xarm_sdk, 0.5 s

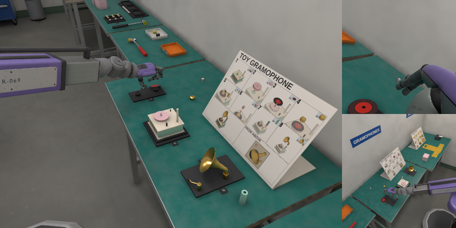R 728 314 77, 39 17 -91, 91 8 41, 70, tips 15 5 122, 24 90 123, 6 90 123, -9 31 78, -19 33 70. Base. Camera 375 -658 692, 33 71 -62, 91 -42 -1
arm.set_servo_cartesian([728.2, 314.3, 76.8, 155.8, -7.1, 98.0])
arm.set_gripper_position(642)
arm.move_thumb(15.1, 4.9, 122.2)
arm.move_index(23.8, 90.3, 122.7)
arm.move_middle(6.1, 90.1, 122.9)
arm.move_ring(-9.1, 31.3, 78.2)
arm.move_little(-18.5, 32.6, 69.7)
base.move(0.0, 0.0, 0.0)

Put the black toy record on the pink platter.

arm.set_servo_cartesian([730.8, 319.9, 71.5, 156.3, -7.3, 99.0])
arm.set_gripper_position(644)
arm.move_thumb(15.2, 4.7, 122.1)
arm.move_index(23.7, 90.4, 122.9)
arm.move_middle(6.0, 90.3, 122.9)
arm.move_ring(-9.2, 31.2, 77.9)
arm.move_little(-18.0, 32.5, 69.3)
base.move(-0.2, 0.1, 0.0)
